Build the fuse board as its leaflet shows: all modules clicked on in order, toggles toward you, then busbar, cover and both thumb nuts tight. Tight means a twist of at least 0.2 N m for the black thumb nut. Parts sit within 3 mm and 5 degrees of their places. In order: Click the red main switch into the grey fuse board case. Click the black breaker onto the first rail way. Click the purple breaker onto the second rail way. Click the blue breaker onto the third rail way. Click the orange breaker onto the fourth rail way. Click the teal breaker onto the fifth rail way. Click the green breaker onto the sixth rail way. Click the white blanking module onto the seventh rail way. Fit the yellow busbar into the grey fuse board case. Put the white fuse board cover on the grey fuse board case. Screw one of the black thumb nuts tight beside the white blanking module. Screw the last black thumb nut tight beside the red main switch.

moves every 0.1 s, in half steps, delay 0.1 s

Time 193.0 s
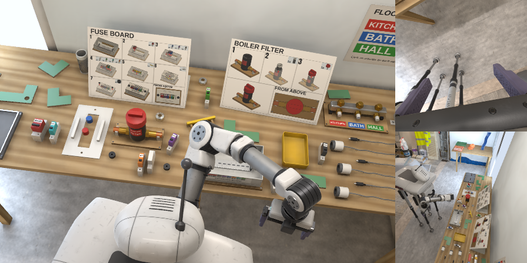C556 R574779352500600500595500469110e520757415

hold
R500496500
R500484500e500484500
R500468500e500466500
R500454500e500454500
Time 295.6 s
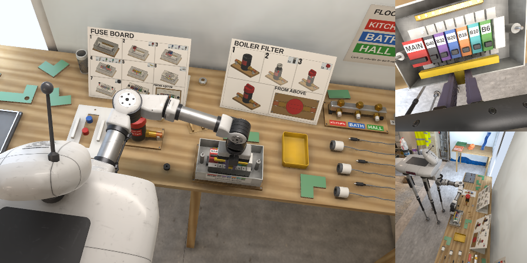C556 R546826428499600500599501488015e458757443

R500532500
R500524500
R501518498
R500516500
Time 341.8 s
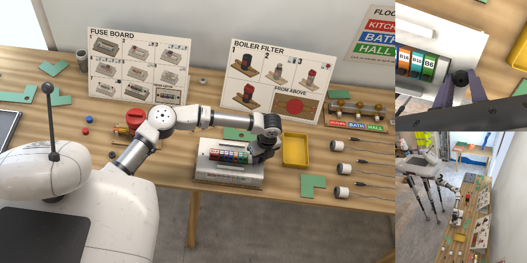C556 R574830438500600500595500531025e484763433

R498500499500628500500
R498500499500626500500
R498500499500624500500
R498500499500626500500
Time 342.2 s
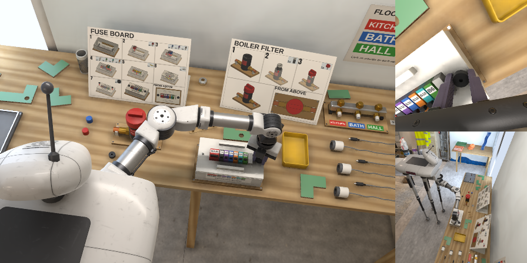C556 R574830438500600500584500446025e484764433

R498500499502626501500
R499500497502600501500
R499500497500552500500
hold
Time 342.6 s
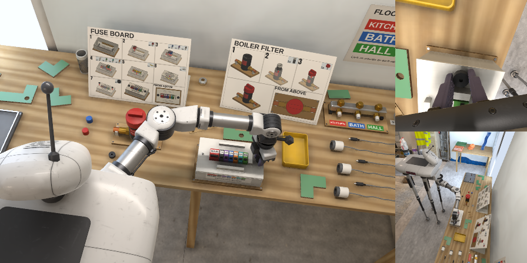C556 R574830438500600500523500403025e484765433

hold
hold
R499500497500502500515
R499500497500502500506
hold
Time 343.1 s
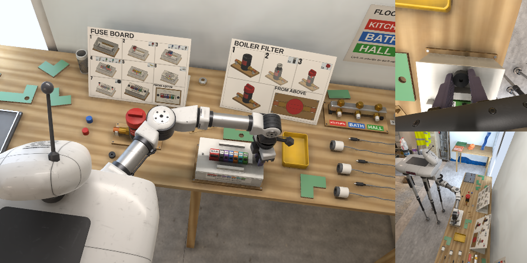C556 R574830438500600500521500402025e484765433

hold
hold
hold
R499494502500472500500
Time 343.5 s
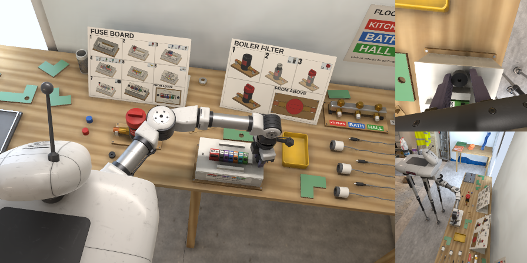C556 R574830438500600500520500402031e484765433

R499482502500426500500
R497476501500392500500
R498480499500378500500
R500488500500376500500
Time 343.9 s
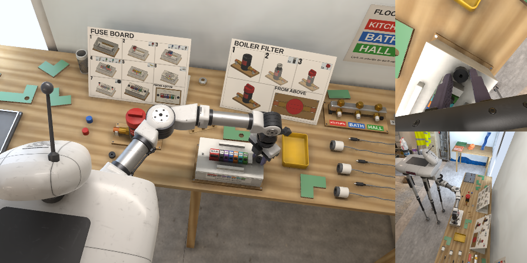C556 R574827438500600500569500427031e484763433

R500496500499376502500
R500500500499376502500
R500500500500376500500
R502498501500376500500
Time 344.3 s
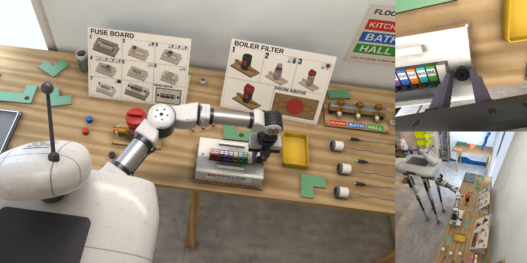C556 R574826438499600500600501508031e484761433

R500500500500376500500
R501500498500378500500
R501500498500378500500
R502500501500376500500e502482496
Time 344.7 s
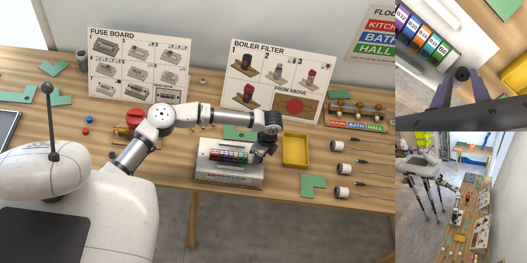C556 R574826438499600499557501582031e484760433

R501500503500376500500
R500498500500376500500
R499500497500376500500
R500500500500376500500
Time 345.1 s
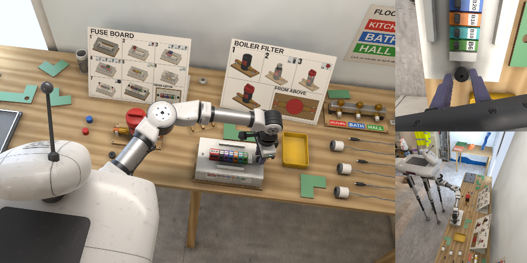C556 R574826438500600499472501596031e484757432

R499500502500378500500
R500500500500378500500
R500500500502376501500
R502500501500376500500
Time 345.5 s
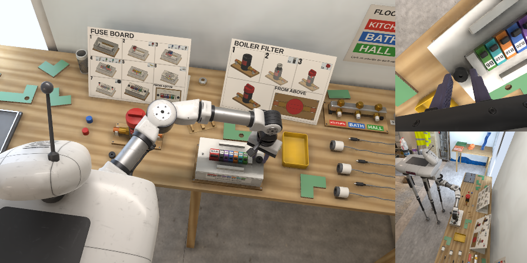C556 R574826438501600500408501540031e484754432

R500500500500376500500
R500504500500376500500
R501508498500376500500
R500514500500376500500
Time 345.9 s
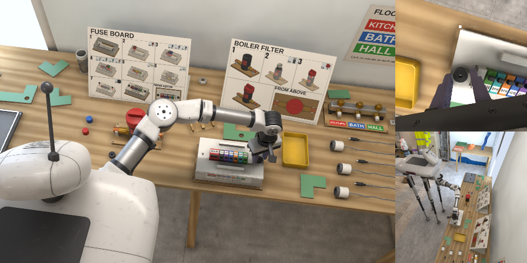C556 R574826438501600500411501454031e485751431

R498522499500376500500
R500520500500404500469
R500510500500450500500
hold
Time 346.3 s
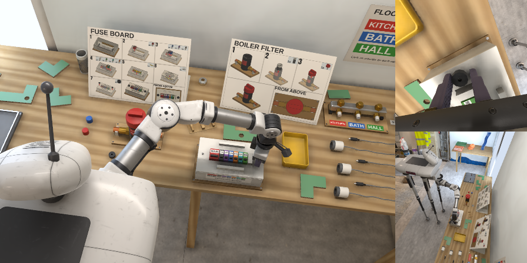C556 R574830438500600501467501406031e486750430

hold
hold
hold
R499500497499528502500
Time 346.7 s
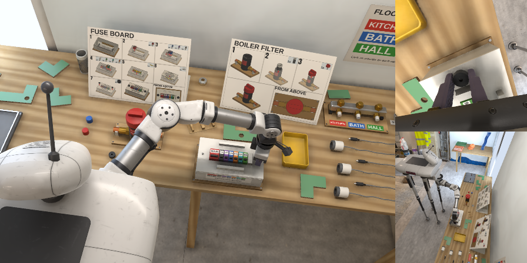C556 R574830438501600501469501405025e486750429

R499502497499576502500
R499502497499612502500
R499502497499624502500
R498502495499626502500
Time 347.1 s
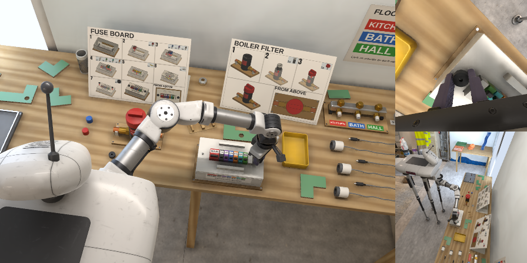C556 R574830438501600501424501435025e486752430

R498502495499626502500
R498502495499626502500
R498502495499628502500
R498502495499628502500
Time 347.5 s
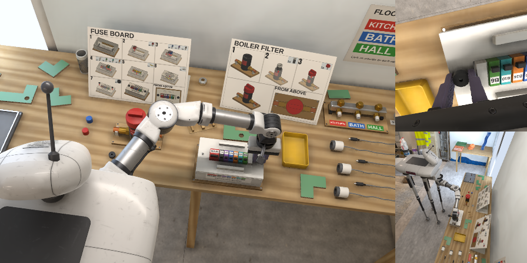C556 R574830438501600500402501518025e485755431

R498502495499626502500
R498502495499626502500
R498502495499628502500
R498502495499628502500
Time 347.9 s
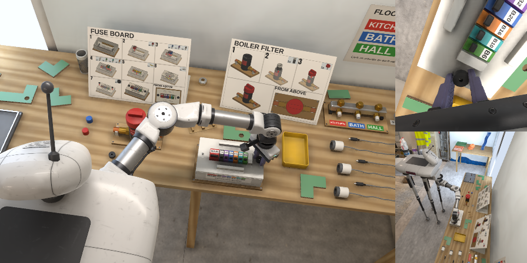C556 R574830438501600500452501588025e484758432

R498502495499628502500
R498502495500604500500
R500502496498556499500
hold
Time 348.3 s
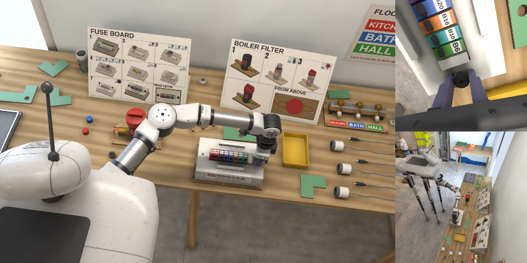C556 R574830438500600500527500596026e484760433

hold
hold
R502502495497542501500
R502502495499580502500
R502502495500600500500
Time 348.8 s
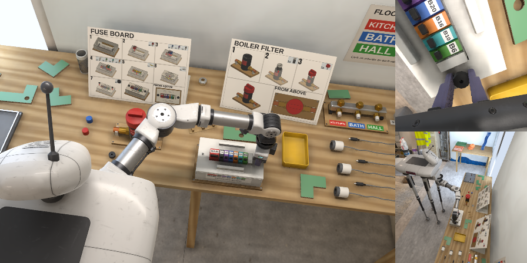C556 R574830438500600500537500593026e484761433

R500502496498594499500
R497502497497562501500
R497502497499526502500
hold
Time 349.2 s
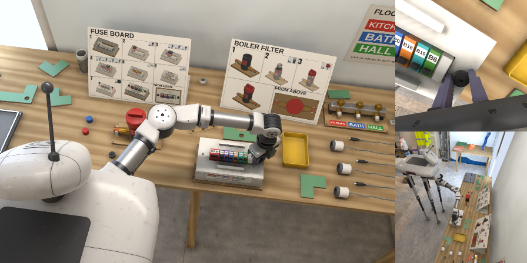C556 R574830438500600500582500557026e484762433

hold
R499502497500504500514
R499502497499504502503
R498488495
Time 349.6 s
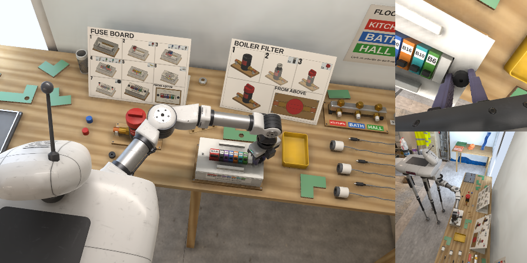C556 R574830438500600500584500555025e484762433

R498466495
R488438497498484499500
R469424501500450500500
R443436505500426500508
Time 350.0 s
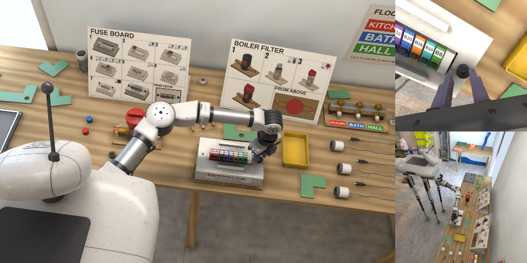C556 R573822438500600500579500561028e483759433

R414464505500422500500
R395490510498424499500e397464535
R388498509498426499500e391464528
R388502511499426502500
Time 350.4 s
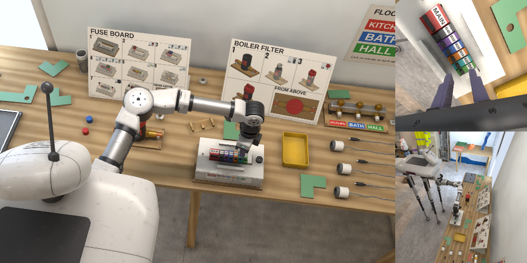C556 R555815439501600500535500594035e467750439

R388504511499426502500
R388506511497426501500
R388504511497426501500
R391502508499428502500e393498500
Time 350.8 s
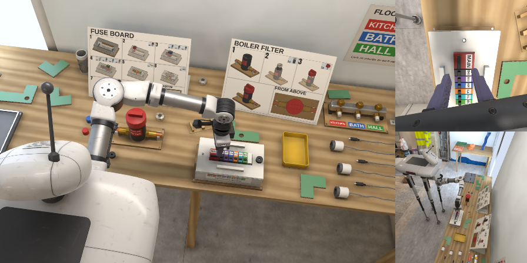C556 R532816441500600500483500598036e445743442

R394500507500428500500e393502494
R394500507500428500500e395496486
R391498508499426502500e394506481
R391498508499426502500e393506474
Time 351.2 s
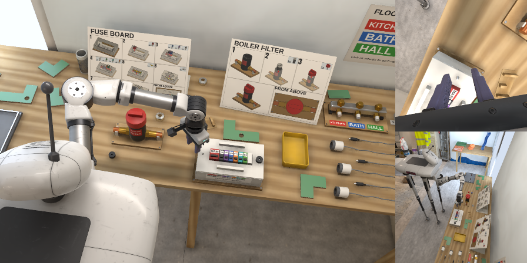C556 R509815443501600500436500577036e422741440

R388502509500426500500e395494461
R387500508500428500500e397486452
R387498507497428501500e397512452
R391498508497428501500e401516447
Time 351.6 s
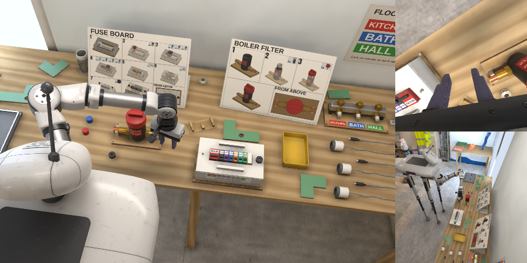C556 R486815445501600500406501534036e400741433

R392502511499428502500e409504439
R390502510499428502500
R390500510500428500500
R390500510500426500500
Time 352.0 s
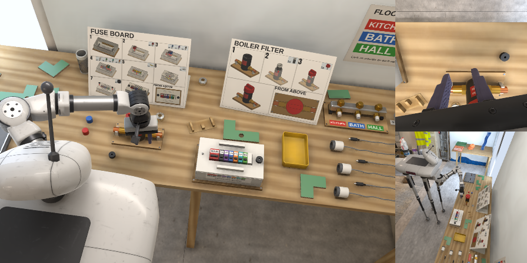C556 R463815447501600500402501482036e380742420

R388500509499428502500e430506421
R394508507499430502500e434528427
R401518506500432500500e447530432
R425542506499446502500
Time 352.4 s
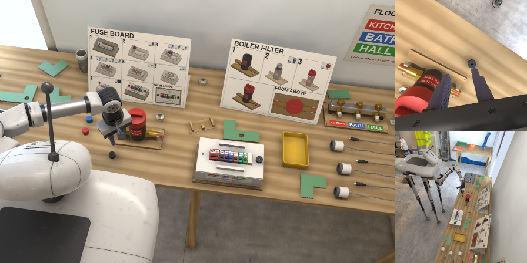C556 R441816449501600500424501435036e365743404

R463570503
R491580500499494502500
R500564500
R500542500
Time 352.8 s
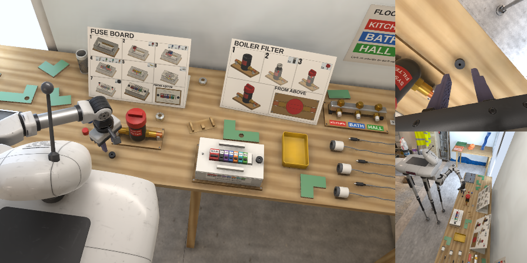C556 R433830449500600500437500422036e361749399

R500530500
R500522500
hold
hold
